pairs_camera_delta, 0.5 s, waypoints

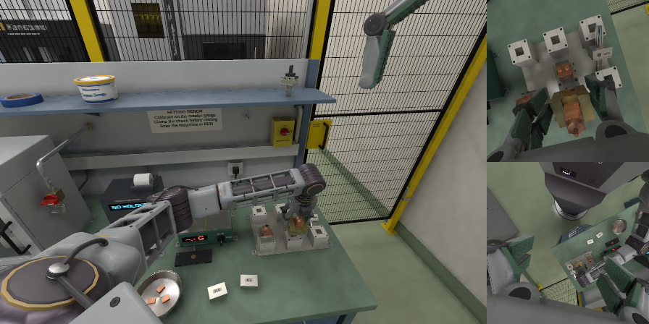R 177 -58 176, 0 85 52, -79 -32 52, 112. L 197 207 790, 0 67 74, 99 -9 8, 69. Camera 753, 0 -85 -52

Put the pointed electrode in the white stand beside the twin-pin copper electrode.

R: position x=+0 y=+0 z=-2 rotation rx=+0.1 ry=+0.0 rz=+0.0 | L: position x=+0 y=+4 z=+5 rotation rx=-1.8 ry=+0.4 rz=-0.1 grip=-10
